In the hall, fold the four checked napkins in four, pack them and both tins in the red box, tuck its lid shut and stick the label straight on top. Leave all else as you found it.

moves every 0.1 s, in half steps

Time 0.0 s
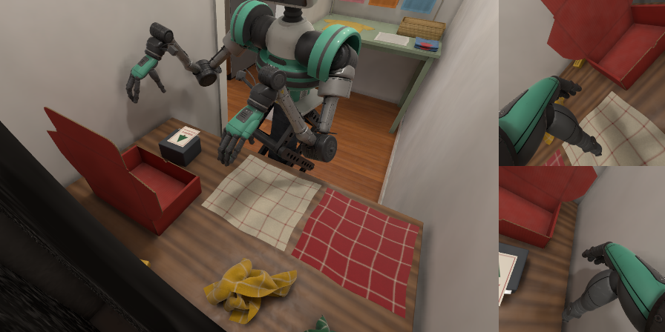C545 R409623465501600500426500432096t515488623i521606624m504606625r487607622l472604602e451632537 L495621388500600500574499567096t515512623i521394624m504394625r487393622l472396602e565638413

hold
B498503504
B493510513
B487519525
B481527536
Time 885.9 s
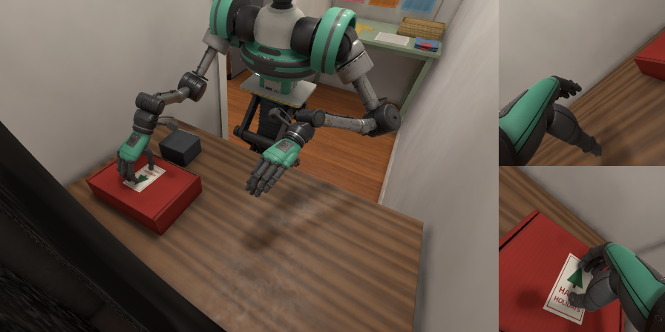C545 R420648385500600500448500415047t515516624i521577625m504577625r488578622l472580609e445625487 L513629362472591468560542568096t515512623i521395624m504394626r487393622l472396602e616619426

R515498487t500511498i500493499m500497499
R510502490t500502500i500499500m500499500
Rt500498500i500502500m500501500
R501506502502500499500m500501501
R498506501
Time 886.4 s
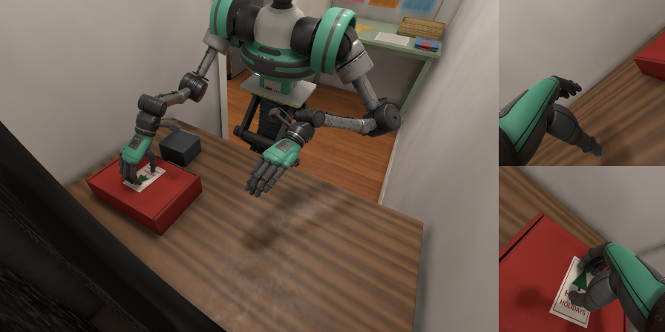C545 R422649384500600500448500415044t515517624i521576625m504577625r488577622l472580609e446624486 L513629362472591468560542568096t515512623i521395624m504394626r487393622l472396602e616619426

R500506500
R500508500
R501510502
R501510502
R501510502
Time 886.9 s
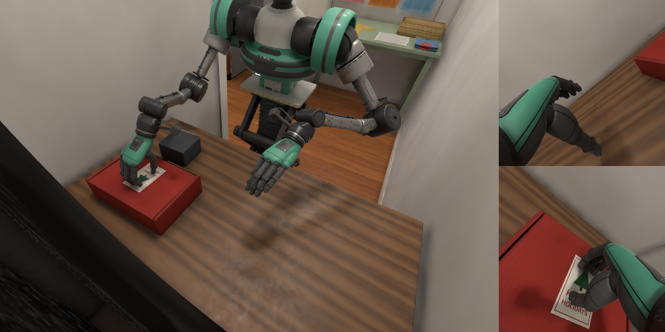C545 R422650384500600500448500415045t515517624i521576625m504576625r488577622l472580609e447625486 L513629362472591468560542568096t515512623i521395624m504394626r487393622l472396602e616619426

R501514502
R501518502
R501522502502500499500i500501501m500501500
R501526502i500501501
R501530502
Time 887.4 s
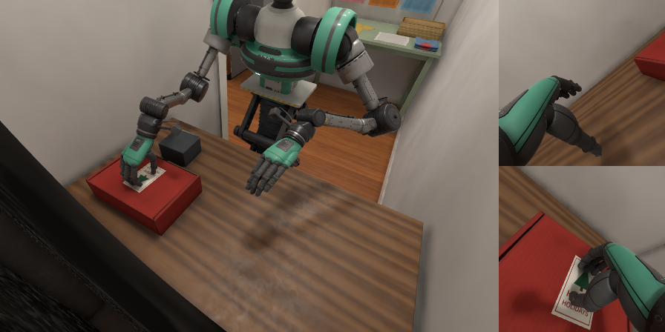C545 R422650384499600498448498415045t515517624i521576625m504577625r488577622l472580609e447625487 L513629363472591468559543568096t515512623i521395624m504394626r487393622l472396602e616619426

hold
Rt500500501m500501501
Ri501502501
Rt501500501
Ri501503501
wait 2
R501526504i501504500
R501520504
R501514502
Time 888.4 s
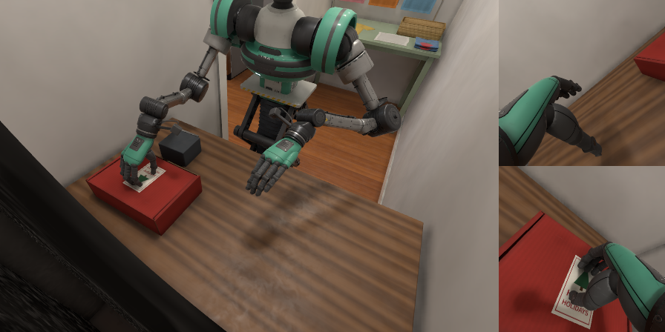C545 R422650384500600498448498415044t515518625i521577625m504578625r488577622l472580609e447625487 L513629362472591468559542568096t515512623i521395624m504394626r487393622l472396602e616619426

R501508502
R501502502
R501496502
R501490502
R499484503500500500500i499498500m500499500
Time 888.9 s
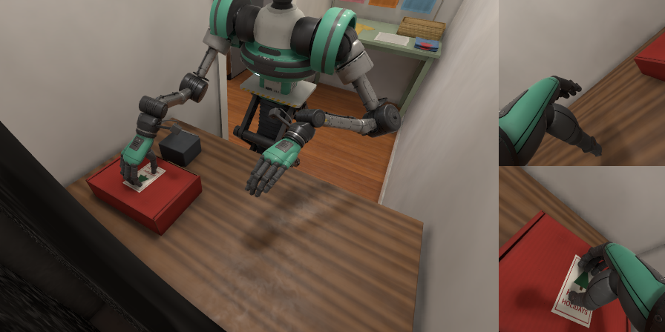C545 R423649384500600500448500415047t515517625i522579626m504578626r488577622l472580609e447625486 L513629362472591468560542568096t515512623i521395624m504394626r487393622l472396602e616619426

R502476511497500502500
R505468521492500506500
R506464527490500507500i500499500
R506464527489498505500
R505464525489498505500
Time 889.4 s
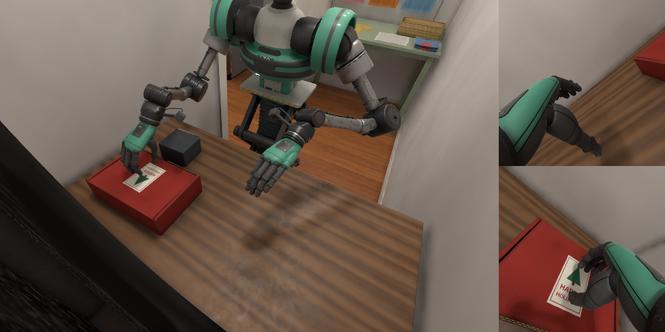C545 R424641389496600493449491415046t515517625i521577626m504577626r488577622l472580609e446628492 L513629362472591468560542568096t515512623i521395624m504394626r487393622l472396602e616619426

R504466524490498507500
R505480514
R502494506
hold
hold
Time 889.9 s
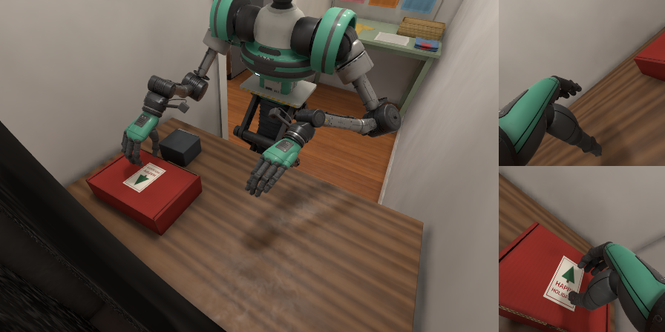C545 R424637392493599488450486415046t515517625i521577626m504577626r488577622l472580609e445629495 L513629362472591468560542568096t515512623i521395624m504394626r487393622l472396602e616619426

R518494509497498499500t500498500i500502500m500502500r500502500l500502500e497504514
R539488522494496502500t500492500i500507500m500507500r500508500l500507500
R548486528493494505500t500487500i500513500m500512500r500513500l501511499
R548486528495494503500t500484500i500516500m500516500r500516500l501512498
R547486526495494503500t500483499i500517499m500517499r500514499l501511496
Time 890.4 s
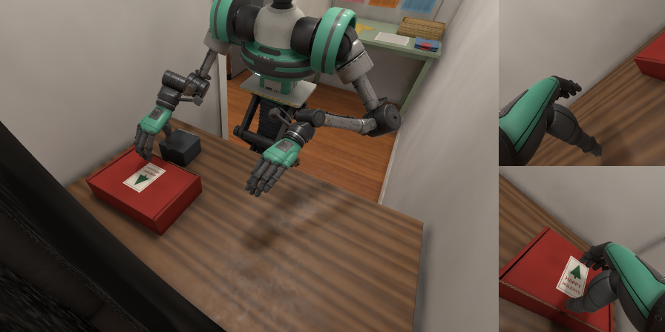C545 R434634398491598483454481414077t515501625i521593626m504593626r488594622l473593608e446631501 L513629362472591468560542568096t515512623i521395624m504394626r487393622l472396602e616619426

R546486524495494503500t500484498i500513499m500517499r500512500l500512495
R546486524494494502500r500508500l499510495
R543488524494494502500i500505499m500505500r500506500
R529492517r500504500
hold
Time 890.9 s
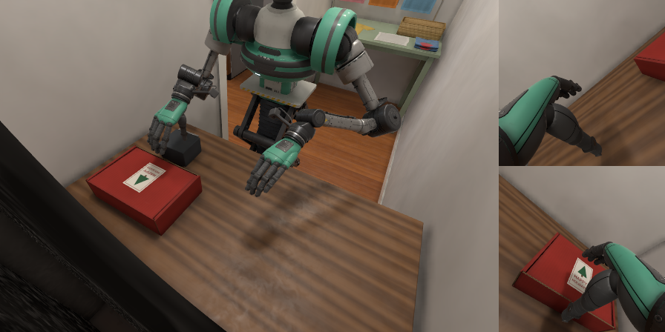C545 R444631403490597478458476413096t515488623i521606624m504606625r487606622l472605602e449634507 L513629362472591468560542568096t515512623i521395624m504394626r487393622l472396602e616619426

hold
hold
hold
hold
R500494500 L501494502
R500482500e507486500 L500482500e495494506
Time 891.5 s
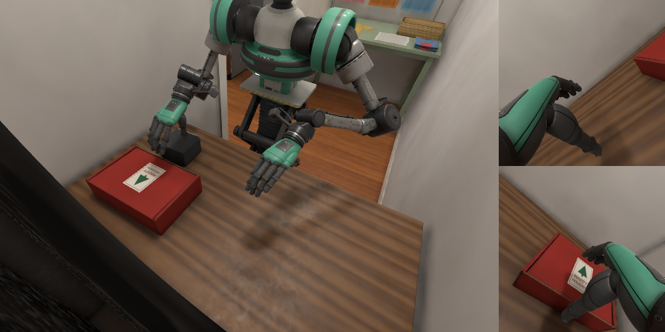C545 R444630403490597478458476413096t515488623i521606624m504606625r487607622l472605602e449634507 L513629362472591468560542568096t515512623i521395624m504394626r487393622l472396602e617619426

R500466500498500501500e516470501 L500466500e489482512
R501450502e517458500 L502450499e489468512
R502446503e514456495 L501446502e491464508
R500452500e512456497 L501452502e493464507
R499456498e511456498 L500458500500498500500e494464509
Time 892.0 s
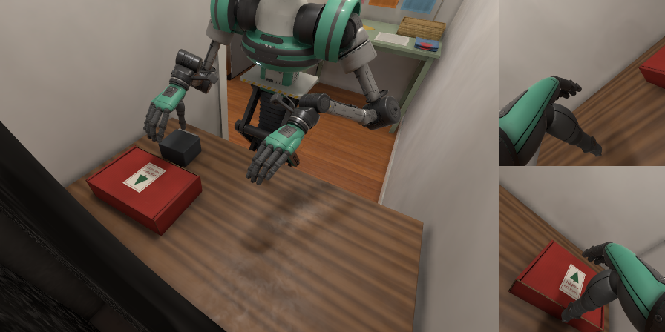C545 R444618403489597477458475413096t515488623i521606624m504606625r487607622l472605602e453624506 L513617362472590468560543568096t515512623i521395624m504394626r487393622l472396602e614611428

R499460498e510456500 L499460498e496464508
R500460500e510458500 L500460500500500500500e496462508
R501462502e511458502 L500460500e496464508
R501464502e511460502 L500462500e494466509
R500472500e513462505 L500472500e493468512
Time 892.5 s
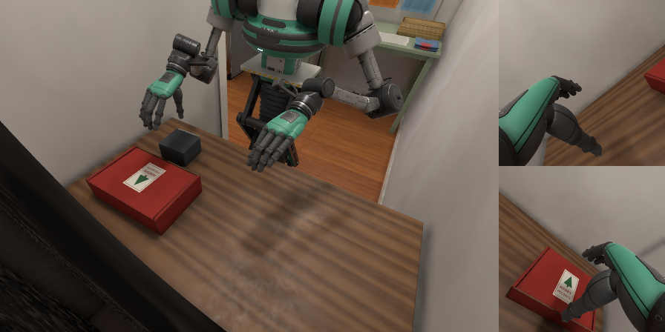C545 R444608403490597478458475413096t515488623i521606624m504606625r487607622l472605602e455613506 L513606362472590468559543568096t515512623i521395624m504394626r487393622l472396602e612602430

R500486500e513474505 L500486500e495478513
Re508488502 L500498500e497492509
R500502500502500499500
hold
hold
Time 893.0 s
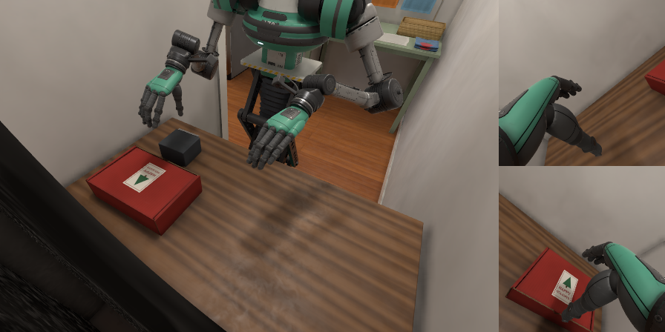C545 R444606403490597478458476413096t515488623i521606624m504606625r487607622l472605602e457610507 L513605362472591468559542568096t515512623i521395624m504394626r487393622l472396602e612599432

hold
hold
hold
hold
hold
